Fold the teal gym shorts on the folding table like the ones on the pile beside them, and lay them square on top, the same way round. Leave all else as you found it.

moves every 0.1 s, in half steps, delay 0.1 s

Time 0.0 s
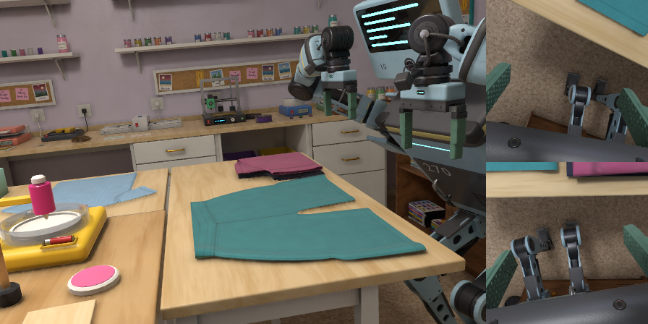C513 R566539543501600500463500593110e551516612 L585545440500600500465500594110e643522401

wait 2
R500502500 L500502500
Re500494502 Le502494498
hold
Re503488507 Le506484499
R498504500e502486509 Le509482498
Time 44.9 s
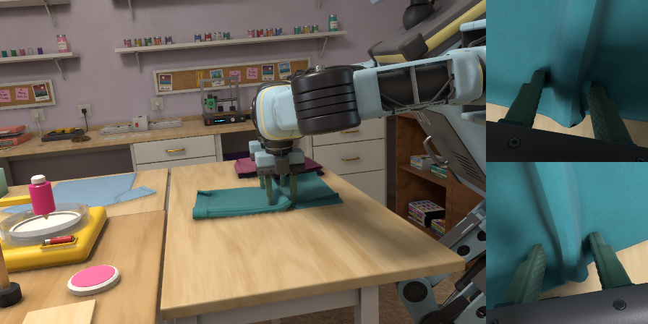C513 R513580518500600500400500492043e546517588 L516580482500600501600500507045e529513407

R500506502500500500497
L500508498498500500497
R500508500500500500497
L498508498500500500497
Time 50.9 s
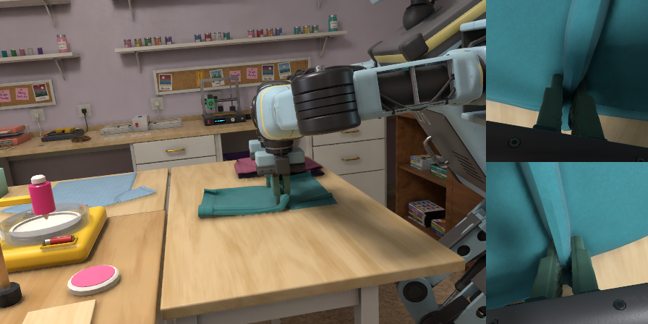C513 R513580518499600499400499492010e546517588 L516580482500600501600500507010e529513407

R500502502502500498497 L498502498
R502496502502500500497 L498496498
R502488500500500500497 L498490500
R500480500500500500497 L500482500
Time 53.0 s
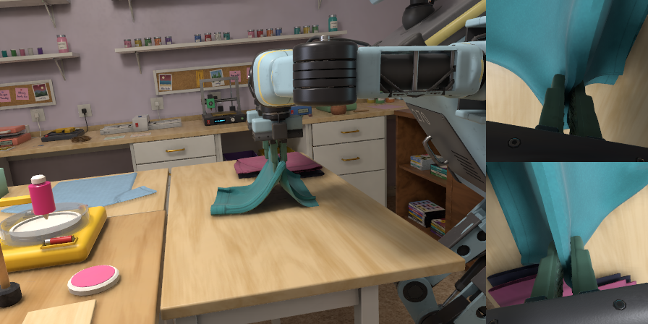C513 R513560518500600501400500492010e546507588 L516560482500600500600500508007e530502406

R500496500 L500494500
R500492500498502500500 L500490500
R500486500 L500486500
R500482500 L502482500
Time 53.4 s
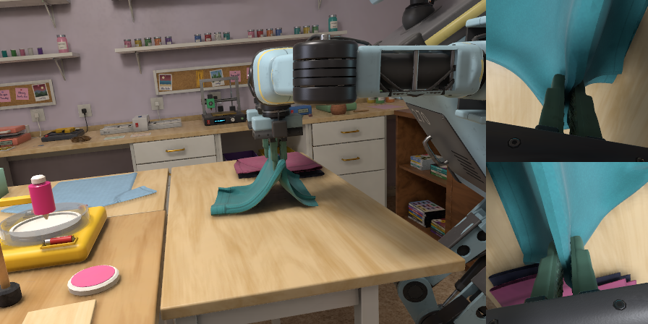C513 R513559518501600500400501493010e546507588 L516558482500600500600500508007e530502406

R500478500 L500478500
R500476500 L500476500
R500472500 L500472500
R500470500 L500470500
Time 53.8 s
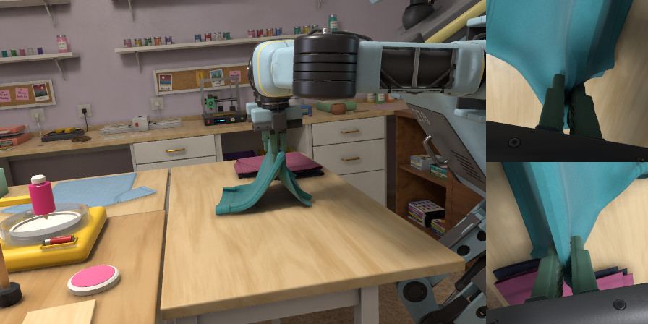C513 R513554518500600500400500493010e546505589 L516554482500600500600500508007e530500406

R500470500 L500470500
R500468500 L500468500
R500466500 L500466500
R500464500 L500464500
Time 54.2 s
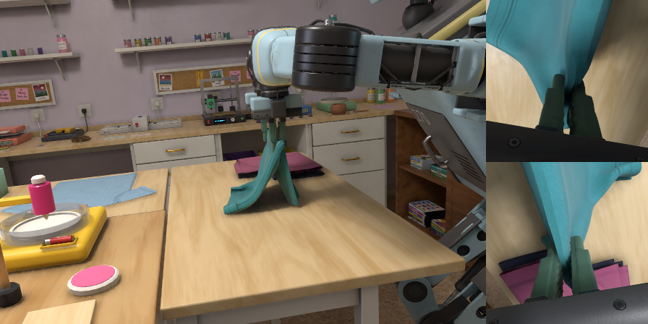C513 R513547518500600500400500493010e546501588 L516547482500600500600500508007e530497406

R500464500e502472498 L500464498
R500464500e502474498 L500464498
R498464498500498502500 L500464498
R495464495500496502500 L501464496500496500500e505478497
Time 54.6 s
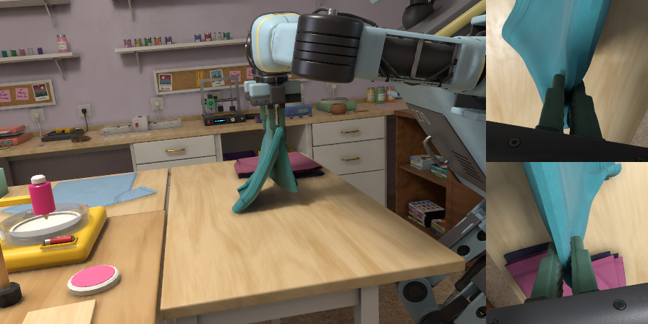C513 R513539518500600500400500493010e546496588 L516539482500600500600500508007e531493406

R492464490500494502500 L500466492500494502500e508474489
R490466488499492504497 L498468487499492504500
R489470485501490504500 L499470485499490504500
R485466483501488506497 L497466485499488506500
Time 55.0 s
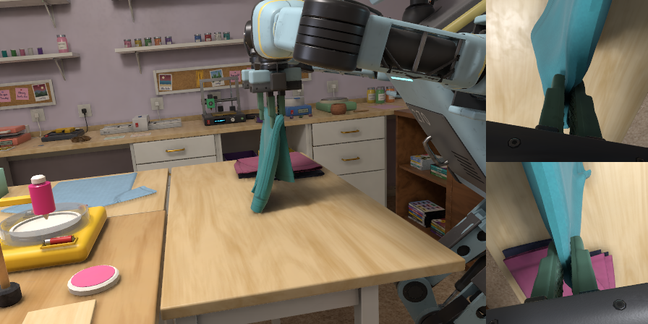C513 R512533517498600499401498488010e546493585 L516533480499600500599502512007e532488405

R482472480499488506500 L499472484499488506500
R480474478499486506497 L498472481499486506500
R478476477498484508500 L498476479499484506500
R478478475498484508500 L498480479498484508500
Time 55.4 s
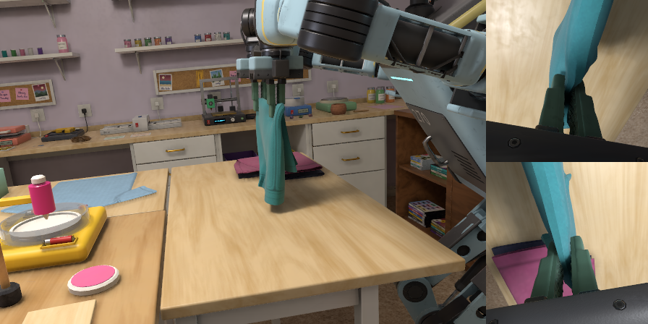C513 R508526512494600499402494479009e544490580 L516526477494600499598506521007e534484403

R477482473498484508497 L498482479498484508500
R475488471496482507500 L496486477496482507500
R473494470496482507500 L496492477496480507500
R474498468498480510500 L496498477496480507500
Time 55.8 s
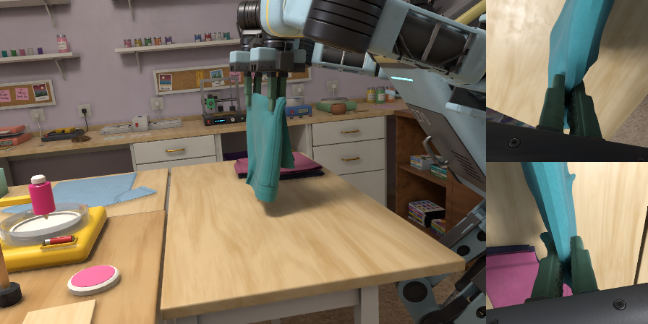C513 R503522506489599496406488467009e543488575 L515522472489599496594512533007e536482399

R474498466496480509497 L497500475496480509500
R474498466496480509500e496496479 L497498475496480509500
R474500466496480509500 L496498477495480507500e509488487
R474500466496480507500 L496500479495480507500e508486491
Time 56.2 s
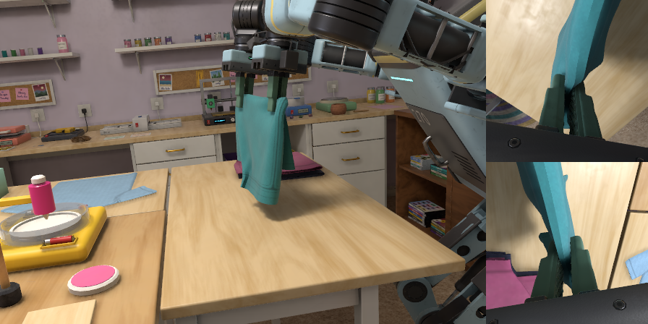C513 R497522499483598491413481454009e542488569 L514522466483598491586519547007e537481396

R474500466495480507500 L494500478495480507500
R474500464494480509500 L494500476495480507500
R474500464494480509500 L496498479494480509500
R474500464495480507497 L496500481494480509500
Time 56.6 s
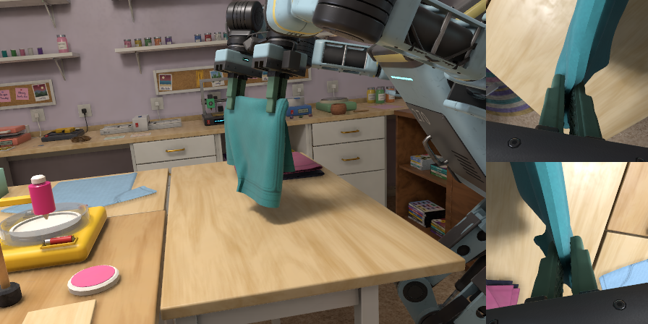C513 R492522491480597484423474442009e541489564 L513522462480597485577525558007e539478395

R476500465495480507500 L496500481495480507500
R476498465493482507500 L494500480493480505500
R478498467493482507500 L495500483493482505500
R480500469495484507500 L495500485495484505500
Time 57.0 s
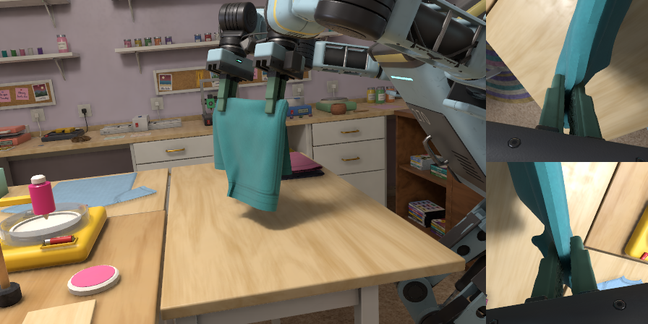C513 R487522483478595477433468433009e540491558 L512522457478595477566532568007e539477394

R482500470495484505500 L495498485495484505500
R484500470495484505500 L495498485495484505500
R485500475495486505500 L496500487495486505500e505486503
R486500477495488503500 L496500489495488503500e507480504
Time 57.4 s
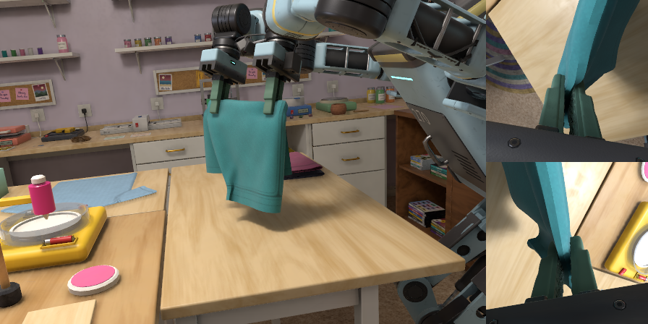C513 R483522476478593470444463426009e539492552 L511522454477593471556537574007e540477395

R488500479495490503500 L496498491495490503500e507480504
R489498482495492503500 L496498491495490503500e505484503
R491500486497492504500 L498500491496492501500e504490503
R494498489498494502500 L499500496498494502500
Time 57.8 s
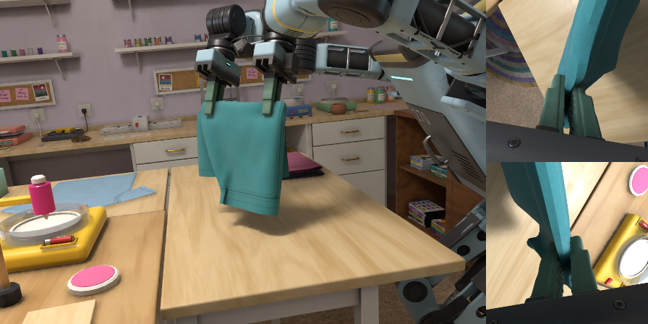C513 R480522471478591465451458423009e539493548 L510522451478591465548542577007e541473396

R497500493 L498500498
hold
hold
hold
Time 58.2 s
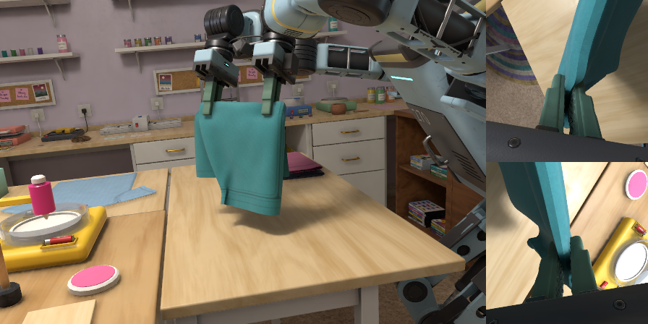C513 R479522470479591464453458423009e539493546 L510522451478591464547542578007e541472396

hold
hold
B500499501
B499497502
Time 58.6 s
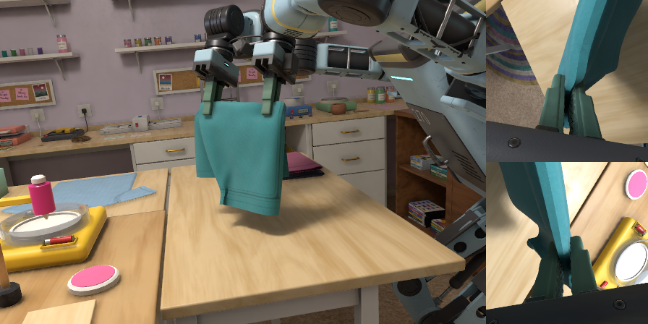C513 R479522470479591464453458423009e539493546 L510522451478591464547542578007e541472396

B499494504
B499492505
B499490506
B499487508
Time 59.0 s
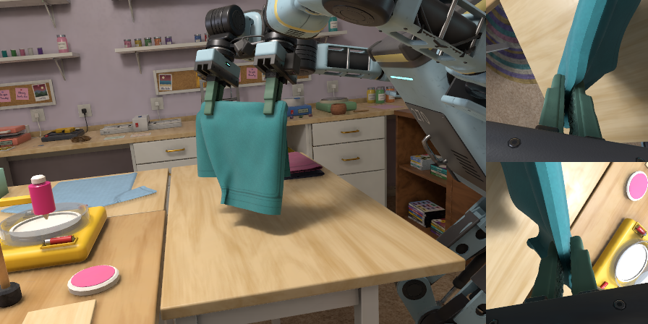C513 R480522471479591463454458422009e539493547 L511522452478591464546542578007e543472397

B498485510
B498484511
B498482511
B498479513
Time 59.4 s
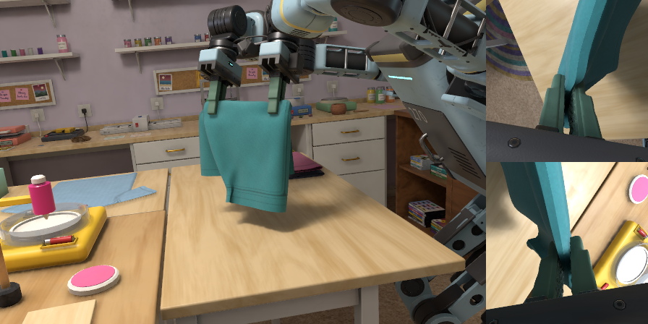C513 R482522472480591463456458421009e539493551 L514522455479591463544542579007e546472401

B497477514
B497476515
B497474516
B497473518
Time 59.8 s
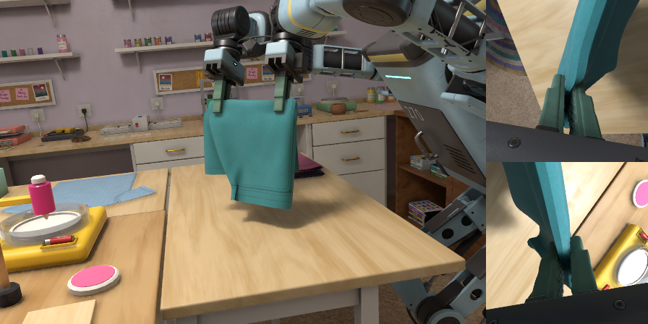C513 R485522476482591462460458419009e538493556 L517522460481591462540542581007e552472407

R500500500500498500497 B497471519
B497469520
B497468520
B497467521
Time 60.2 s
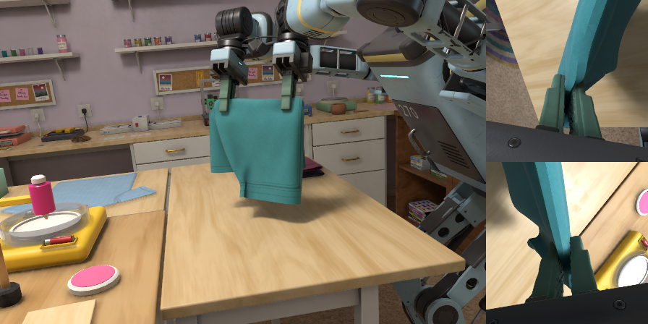C513 R488522480484591461465458416009e537493563 L521522466483591461535542584007e559472415

B496465522
B496465522
R500498502 B496464523
B496462524
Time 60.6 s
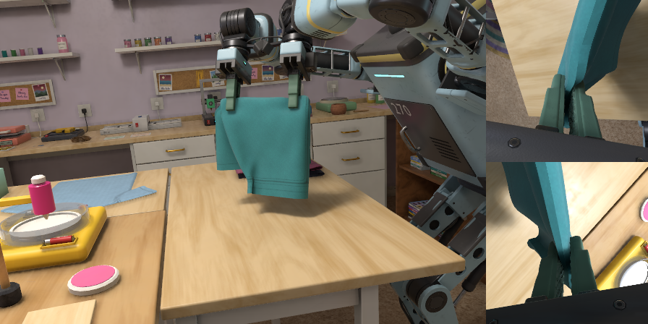C513 R491522484487591460470458414009e535493571 L525522472486591460530542585007e567472425

B496462524
B496461525
B496461525
B496460525
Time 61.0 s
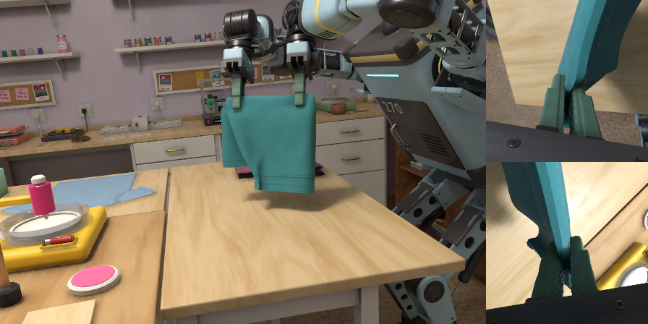C513 R495522490490591459476458412009e532493580 L530522481489591459524542587007e575472436

R500500500 B496459525
B496460525
B496460526
B496460526
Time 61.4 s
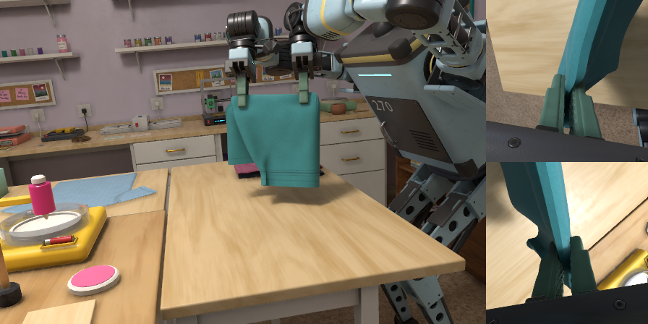C513 R498522498493591458484458411009e528493589 L534522491492591458516542589007e582472449

B496460526
R500500500500500500497 B496460525
B496460525
B496461524
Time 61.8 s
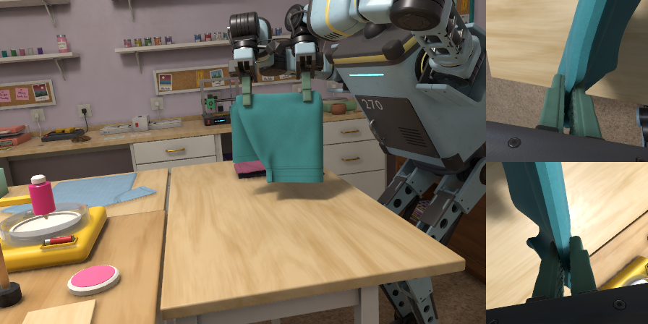C513 R501522503496591458490458410008e523493598 L537522499495591458510542590007e588472463

B497462524
B497463524
B496464523
B496465522
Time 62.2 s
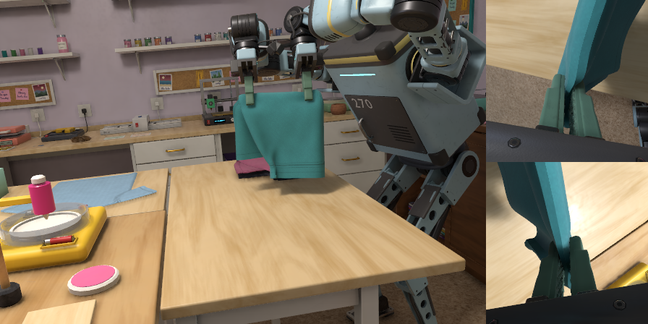C513 R503522510499591458497458409008e518493606 L539522509498591458503542591007e593472476

B496467521
B497467521
B497469520
B497470519
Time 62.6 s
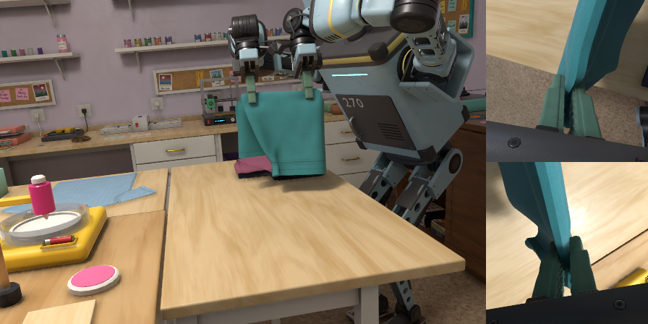C513 R504522516502591458503458409008e513493613 L540522517501591458497542591007e596472488

B497472518
B497473517
B497475515
B497477514
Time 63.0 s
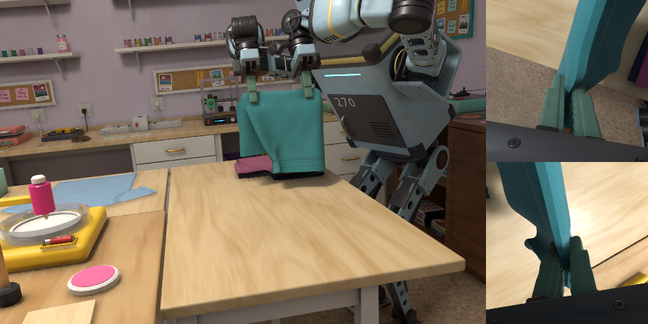C513 R505522522505591458508458410008e509493618 L541522525504591458492542590007e599472498

B498479514
B498481513
B498483511
B498485509
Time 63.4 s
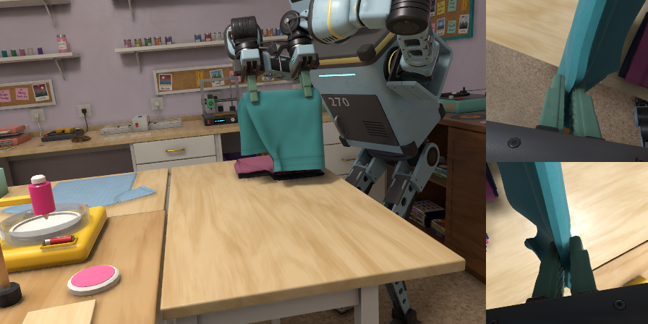C513 R506522525506591458512458410008e505493622 L542522529505591458488542590007e600472506

B498487508
B499489507
B499491506
B499493504
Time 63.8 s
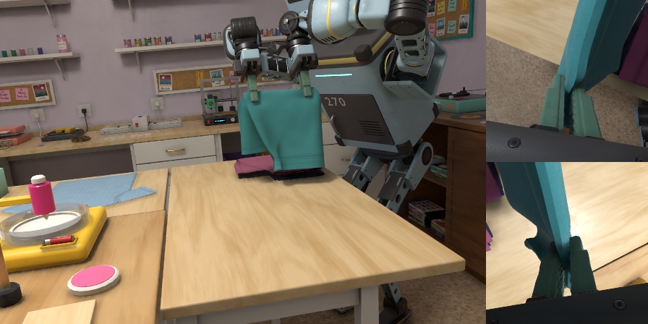C513 R506522528507591459514458410008e503493624 L542522533506591458486542589007e601472511

B499496503
hold
hold
hold
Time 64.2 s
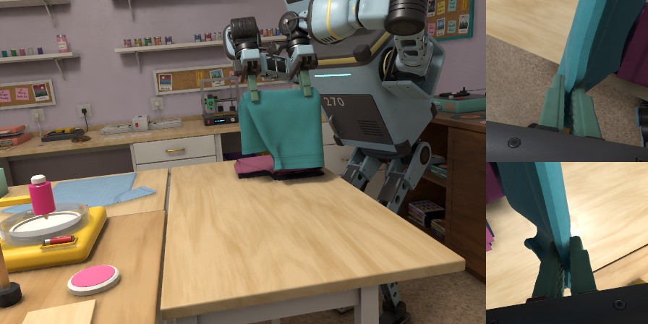C513 R506522528508591459515458411008e502493625 L542522534507591458485542589007e601472513

hold
hold
hold
hold
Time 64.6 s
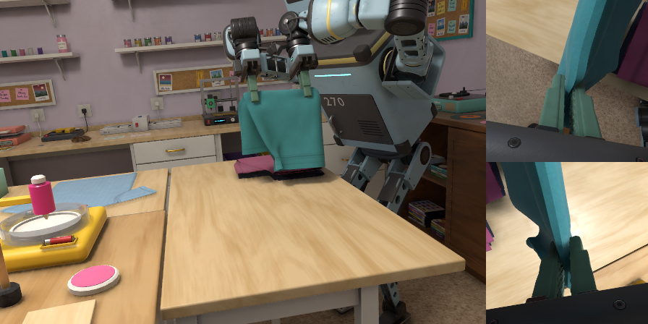C513 R506522528508591459515458411008e502493625 L542522534507591458485542589007e601472513

hold
hold
hold
hold
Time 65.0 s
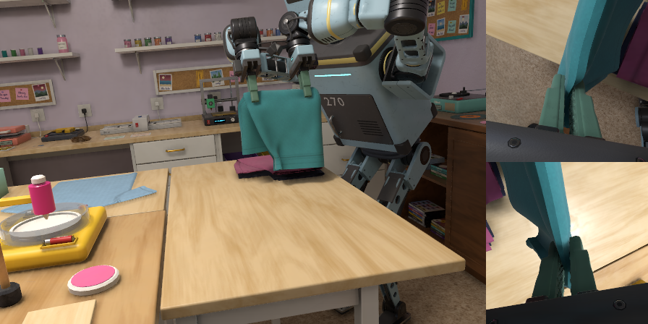C513 R506522528508591459515458410008e502493625 L542522534507591458485542589007e601472513

hold
hold
hold
hold
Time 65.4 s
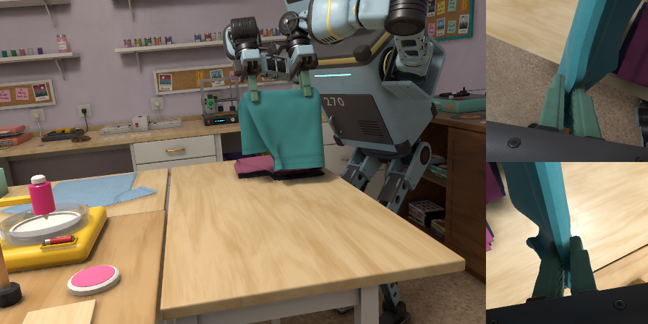C513 R506522528508591459515458410008e502493625 L542522534507591458485542589007e601472513

hold
hold
hold
hold
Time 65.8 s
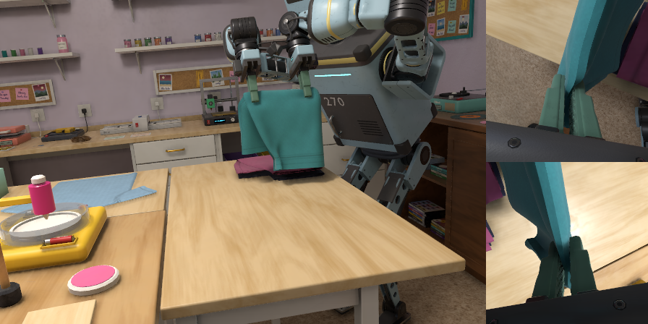C513 R506522528508591459515458410008e502493625 L542522534507591458485542589007e601472513

hold
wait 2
R500506500 L502506500
R502512500500500502500 L504514501
R502516500 L504518501500498500500
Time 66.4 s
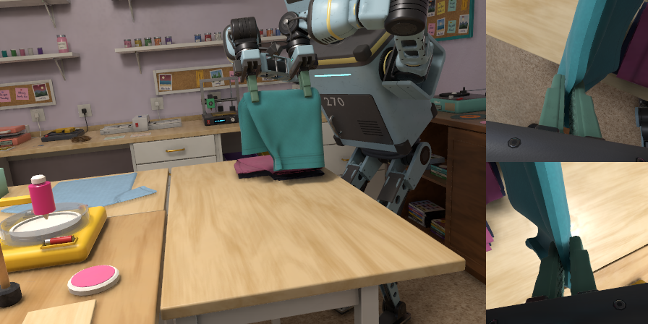C513 R506523528508591459515458411008e502494625 L542522534507591458485542589007e601473512

R502516500 L504518503
R502520500500498500500 L504518503
R502520500 L504520501
R502522500 L504522501500498500500
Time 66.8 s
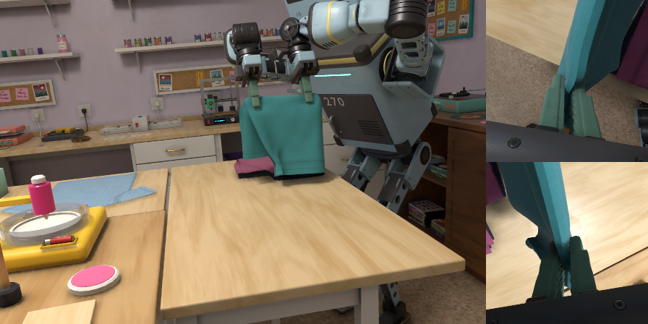C513 R507526528507591459515458411008e501496626 L543526534507591458485542589007e601474512

R504522501500498500500 L504522503
R504522503 L504522503
R502522502 L502522502
R500522502 L501522504
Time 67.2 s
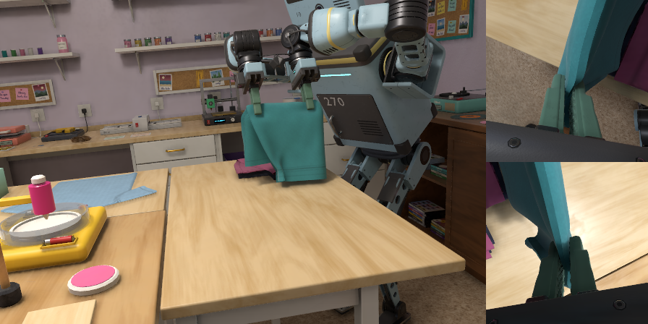C513 R508531528508591459516458411008e500499626 L543531535507591458484542589007e601477511

R500522502 L501522504
R500522508 L500522508
R499522514 L499524514
R498522518 L498522520e484502507
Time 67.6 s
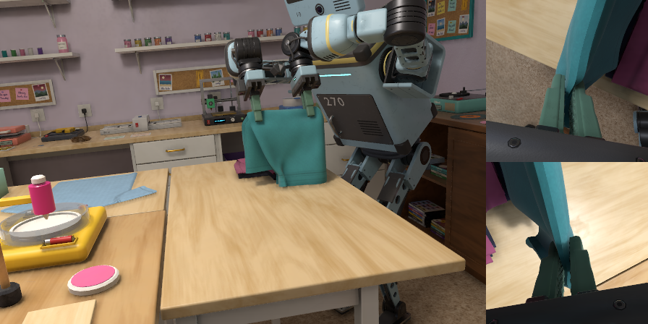C513 R508536529508591459516458411008e499502628 L544536536507591458484542589007e599479510

R498522522 L498522522e482500511
R497520526 L497520524
R495520525 L497520526
R497520526e480506527 L497520526
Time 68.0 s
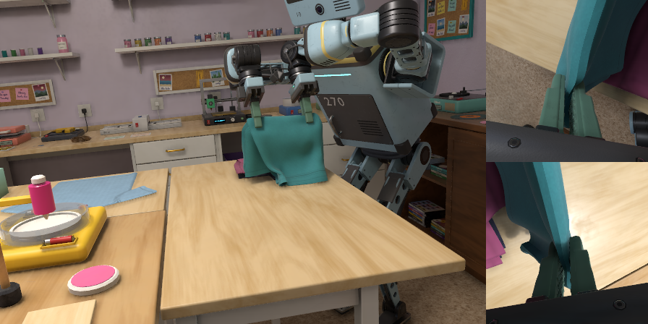C513 R507541534508591459516458411008e495506632 L543541540507591458484543589007e595480512

R497522526498498500500 L497520526
R495518524 L497518526498500500500
R497518526498500500500 L496516528
R497514526 L497516526498498500500
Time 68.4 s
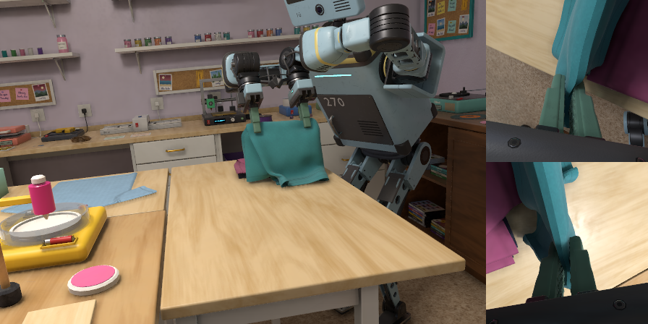C513 R506546540508590458516457411008e490508638 L542545546507590458484543589007e590482514

R496514528498500500500 L497516526498498500500
R496514528 L496514528496500499500
R495512527496498499500 L496510528
R496510528 L496510528498500500500
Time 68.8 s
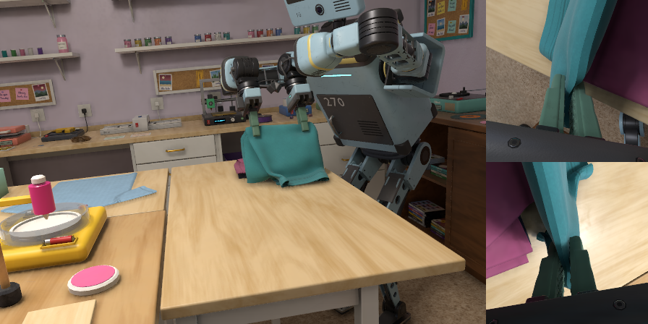C513 R506548545508590456516456412008e487511645 L541549551508590456484545588007e585483518

R496510528498500502500 L496510528498500500500e477494522
R497510526496500501500 L497510526496500499500e476488526
R497508524 L497508526e478486526
R495510524498500500500 L497508526498500500500e481488525
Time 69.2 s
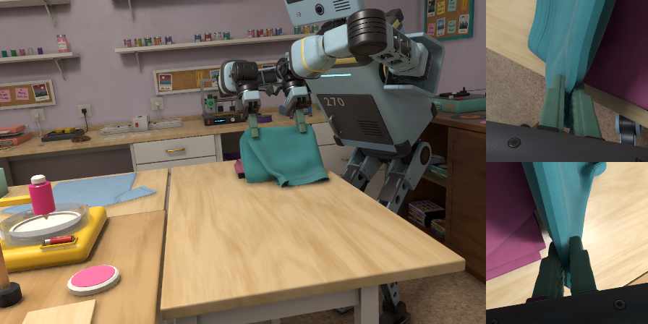C513 R505551551508588454516453413008e483513652 L540551558508588454484547587007e579482523

R496510522496500499500 L498510522496498499500e481490525
R498512522 L498510520e481494525
R496508520 L498510522498500500500e482504519
R498510518498498500500 L498510520498500500500e482506519
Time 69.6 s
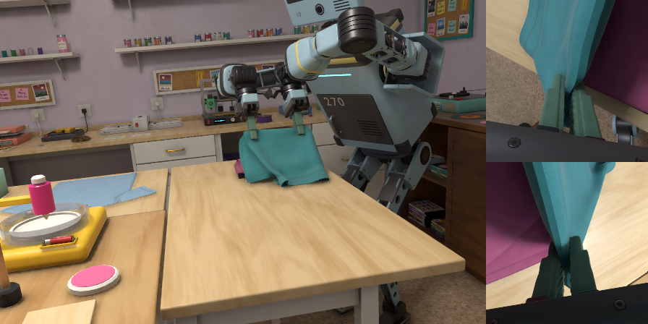C513 R504553556508587452516451414008e481515658 L540553562509587452484549586007e575480528

R498510518 L499510516498500500500
R497510516498500500500 L499508516498500500500
R497508514 L497508516498500500500
R497508514498500500500 L497508514498500500500
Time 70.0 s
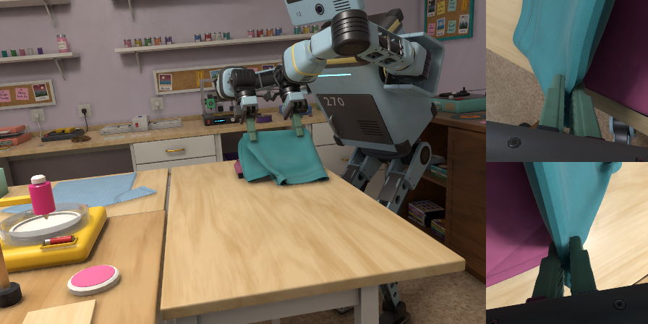C513 R503555560509586451516450415008e480517662 L539555567509586450485551585007e571481532

R498506512 L500508510
R499504506498500500500 L501504506
hold
hold
